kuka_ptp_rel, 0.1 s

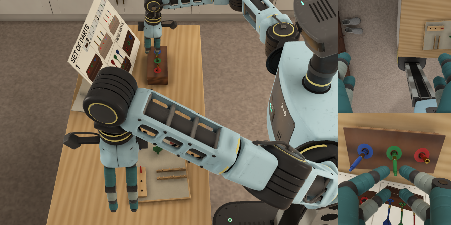R joints 83 79 -92 78 -89 77 84, 468 -537 123, 8 0 -100, -8 100 0, 12, tips 19 -14 131, 19 14 131, -19 14 131, -19 -13 131. L joints 144 23 -129 47 -47 115 -74, 502 267 526, 0 0 -100, 0 -100 0, 112, tips 19 66 131, 19 -66 131, -19 -66 131, -19 66 131. Torso joints 731. Base. Camera 423 666 1194, -1 -63 -78, -100 3 -1

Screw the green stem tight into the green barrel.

R: PTP_REL {A1 -0.04, A2 0.01, A3 0.07, A4 0.14, A5 0.68, A6 0.62, A7 -11.96}
R: GRIP(11.0)
